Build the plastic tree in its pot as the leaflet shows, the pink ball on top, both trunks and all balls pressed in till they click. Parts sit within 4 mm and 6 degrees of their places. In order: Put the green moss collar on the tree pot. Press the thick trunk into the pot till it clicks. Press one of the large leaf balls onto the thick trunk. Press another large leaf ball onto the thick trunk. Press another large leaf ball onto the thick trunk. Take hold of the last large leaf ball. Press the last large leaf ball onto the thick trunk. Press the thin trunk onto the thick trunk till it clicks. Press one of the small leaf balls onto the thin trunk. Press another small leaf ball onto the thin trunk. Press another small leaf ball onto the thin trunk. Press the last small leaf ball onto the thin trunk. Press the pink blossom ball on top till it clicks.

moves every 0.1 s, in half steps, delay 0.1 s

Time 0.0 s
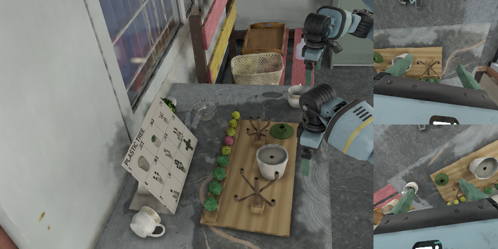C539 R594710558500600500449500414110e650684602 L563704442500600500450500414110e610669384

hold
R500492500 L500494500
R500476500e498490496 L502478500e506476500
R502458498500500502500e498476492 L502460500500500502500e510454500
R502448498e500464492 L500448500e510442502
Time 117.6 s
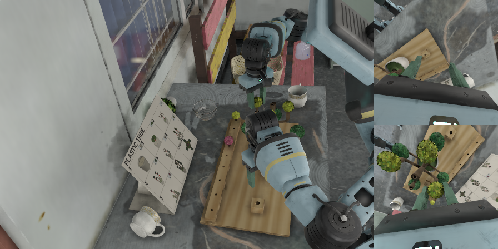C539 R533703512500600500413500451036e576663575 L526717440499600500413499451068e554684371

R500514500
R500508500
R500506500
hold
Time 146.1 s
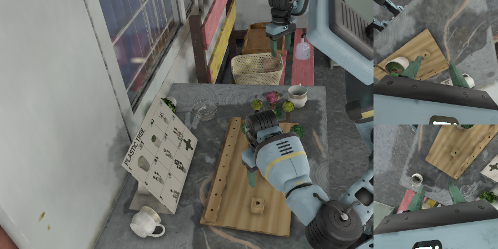C539 R566692579500600500413500451056e622667623 L526717440499600500413499451068e555683371

hold
hold
hold
hold
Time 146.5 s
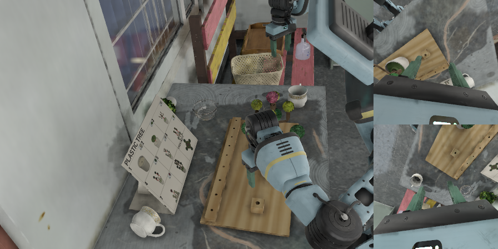C539 R566692579500600500413500451056e622667623 L526717440499600500413499451068e555683371

done
